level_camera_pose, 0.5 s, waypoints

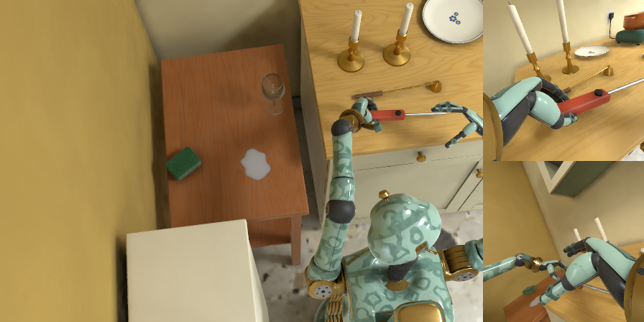R 403 1486 709, -96 17 -24, -29 -37 88, 81, tips 13 -10 103, 18 89 104, 3 90 105. L 243 1580 800, 56 83 6, 3 5 -100, 24, tips 14 -20 104, 18 -56 105, 4 -56 105. Camera 2499, -8 92 39, 100 8 0
R601872427404517476471463588081t500500500i500500500m500500500 L561895450556583506503505400024t500500500i500500500m500500500

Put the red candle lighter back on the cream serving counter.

R601872427405518476471463588081 L562904450561579509509504401009t501475491i499517494m500507498
